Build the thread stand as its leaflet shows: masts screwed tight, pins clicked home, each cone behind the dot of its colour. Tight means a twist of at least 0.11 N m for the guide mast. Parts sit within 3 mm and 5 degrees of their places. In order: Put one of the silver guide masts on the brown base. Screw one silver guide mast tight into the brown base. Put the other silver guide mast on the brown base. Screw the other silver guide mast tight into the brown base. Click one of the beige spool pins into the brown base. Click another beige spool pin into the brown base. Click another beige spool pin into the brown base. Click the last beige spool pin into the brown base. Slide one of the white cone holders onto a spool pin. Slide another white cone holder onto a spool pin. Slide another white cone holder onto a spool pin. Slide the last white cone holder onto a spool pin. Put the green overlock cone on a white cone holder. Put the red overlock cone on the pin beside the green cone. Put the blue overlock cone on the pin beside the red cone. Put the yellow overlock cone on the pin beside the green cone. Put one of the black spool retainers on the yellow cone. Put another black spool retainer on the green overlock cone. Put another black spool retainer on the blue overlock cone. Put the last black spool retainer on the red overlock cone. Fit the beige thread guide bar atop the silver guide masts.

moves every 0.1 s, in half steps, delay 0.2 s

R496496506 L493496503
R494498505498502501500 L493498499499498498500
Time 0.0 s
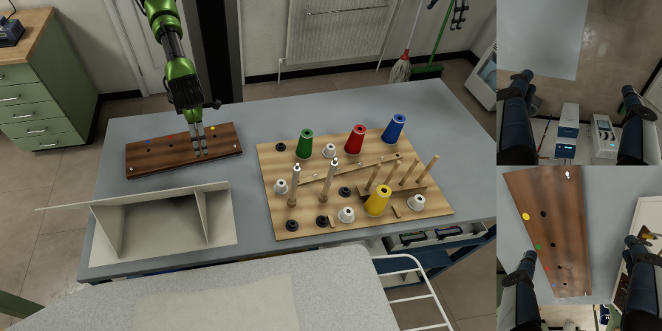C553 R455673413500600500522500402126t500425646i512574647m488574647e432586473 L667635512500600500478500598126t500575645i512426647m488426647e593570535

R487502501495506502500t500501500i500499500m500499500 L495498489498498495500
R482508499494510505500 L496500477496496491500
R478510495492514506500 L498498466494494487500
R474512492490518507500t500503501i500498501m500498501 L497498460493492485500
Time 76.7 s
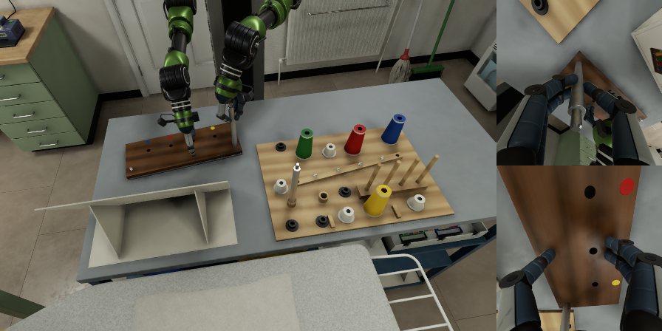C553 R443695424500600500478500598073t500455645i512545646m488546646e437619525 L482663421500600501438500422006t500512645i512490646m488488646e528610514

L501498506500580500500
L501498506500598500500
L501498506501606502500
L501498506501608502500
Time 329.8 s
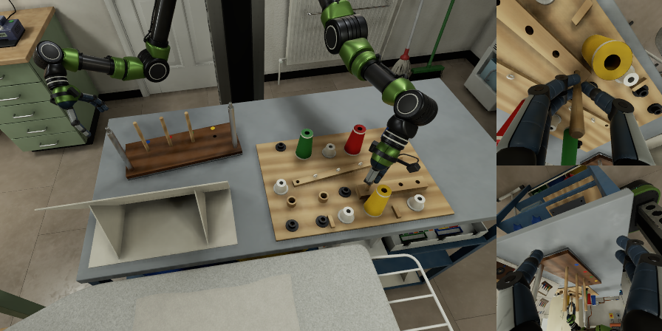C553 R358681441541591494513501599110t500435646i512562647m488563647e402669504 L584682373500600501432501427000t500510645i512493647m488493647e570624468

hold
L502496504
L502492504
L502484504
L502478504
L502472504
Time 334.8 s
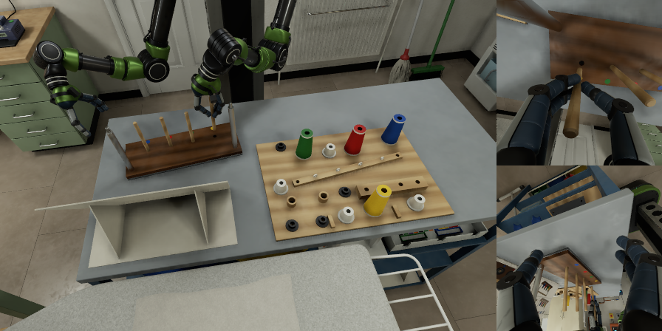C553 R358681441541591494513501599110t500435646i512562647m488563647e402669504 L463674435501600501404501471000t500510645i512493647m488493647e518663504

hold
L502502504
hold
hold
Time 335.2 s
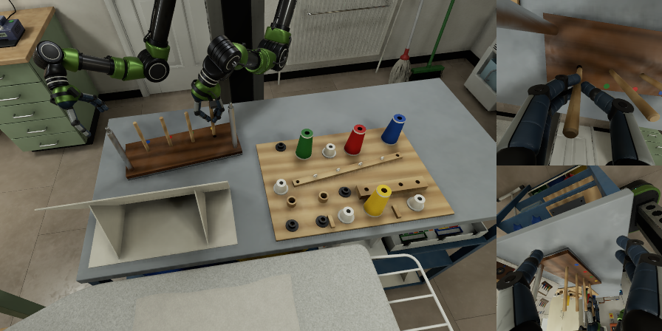C553 R358681441541591494513501599110t500435646i512562647m488563647e402669504 L463676435500600500404500471000t500510645i512493647m488493647e518663505

L501502502501500497500
L500504500502500495500
L497506499501500493500
L497506499501500493500
L500506500
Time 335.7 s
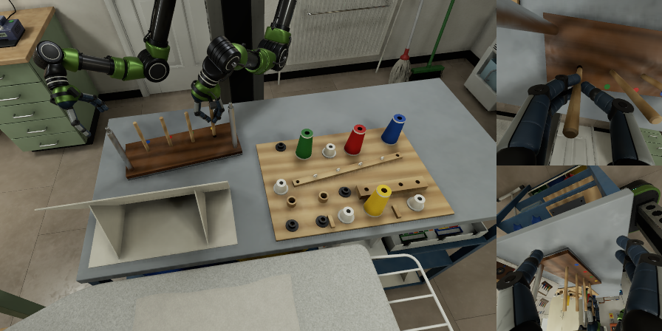C553 R358681441541591494513501599110t500435646i512562647m488563647e402669504 L463677435503600501404503471000t500510645i512493647m488493647e517663504

hold
L503504501
L501506502
L501508502
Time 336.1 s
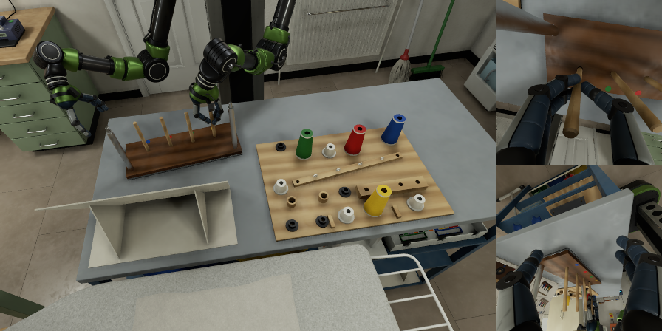C553 R358681441541591494513501599110t500435646i512562647m488563647e402669504 L462678435505600501404505471000t500510645i512493647m488493647e517662504

L501510502
L501508502
L501508502
hold
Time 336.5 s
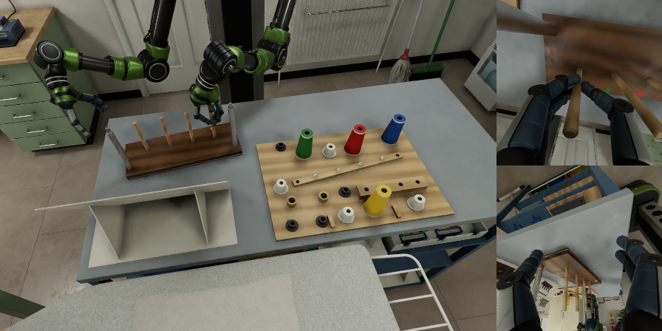C553 R358681441541591494513501599110t500435646i512562647m488563647e402669504 L462679434505600501404505471000t500510645i512493647m488493647e517662504

hold
hold
L501514502
L498524501
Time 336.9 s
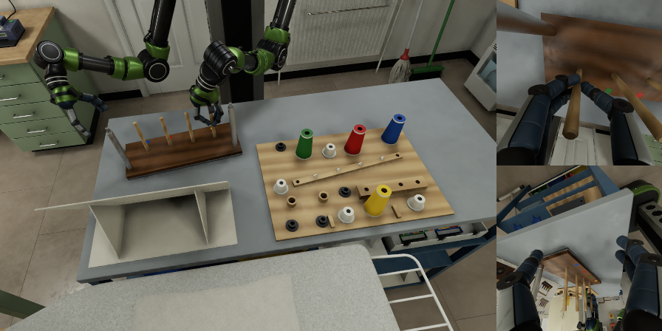C553 R358681441541591494513501599110t500435646i512562647m488563647e402669504 L462680434505600501404505471000t500509645i512493647m488493647e517662504

L496534502
L497536503
L497538503
L499538503
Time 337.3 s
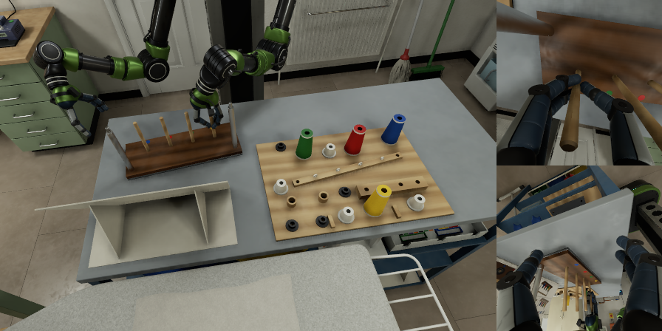C553 R358681441541591494513501599110t500435646i512562647m488563647e402669504 L462684434505600501404505471000t500508644i512495646m488495646e517663505

L501534502
L501528502500500500500
L502526504
L502526504
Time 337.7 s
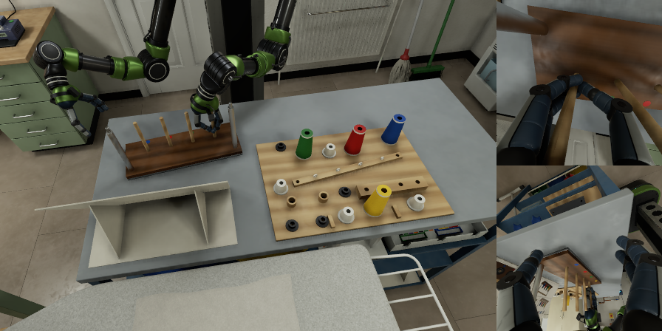C553 R358681441541591494513501599110t500435646i512562647m488563647e402669504 L461688434505600501404505471000t500507644i512496645m488496645e518664507

L501524502
L501522502
hold
L503516503
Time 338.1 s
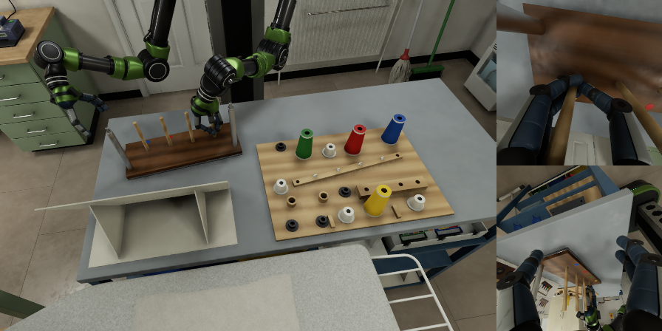C553 R358681441541591494513501599110t500435646i512562647m488563647e402669504 L461691434505600501404505471000t500507644i512496645m488496645e518664507

hold
hold
hold
hold
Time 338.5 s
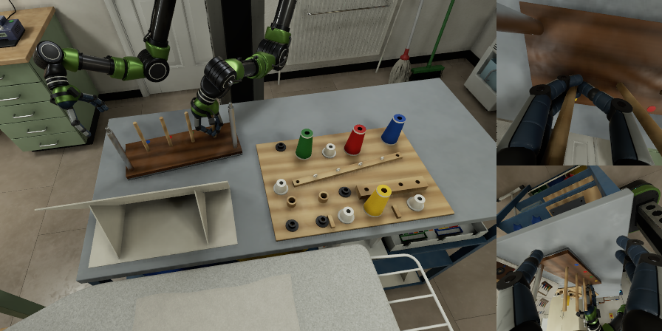C553 R358681441541591494513501599110t500435646i512562647m488563647e402669504 L461692434505600501404505471000t500507644i512497645m488497645e518665507

L502502504
L502494504
L500486504501500502500
L499476503500500504500
L497468503499500507500t500498500
L497460503497500508500
L497462503i500502499m500502499
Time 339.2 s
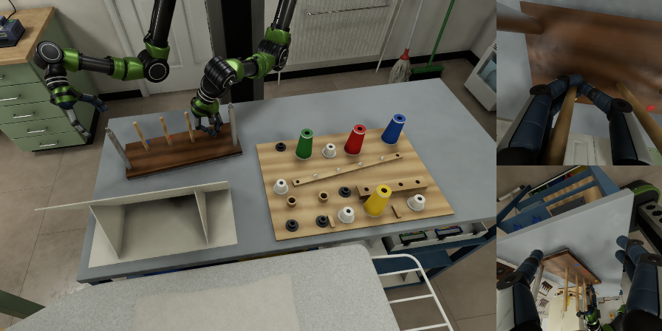C553 R358681441541591494513500599110t500435646i512562647m488563647e402669504 L461690434503600502404504471000t500507644i512495646m488495646e518665507

L498466501498500505500
L500474500t500498499
L500480500
Lm500502499
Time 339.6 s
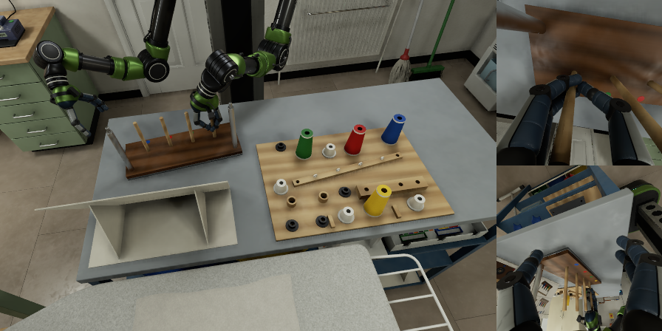C553 R358681441541591494513501599110t500435646i512562647m488563647e402669504 L460685434500600500404500471000t500506644i512495646m488495646e518664506

hold
hold
hold
L503496503t500499500i500501500m500501500
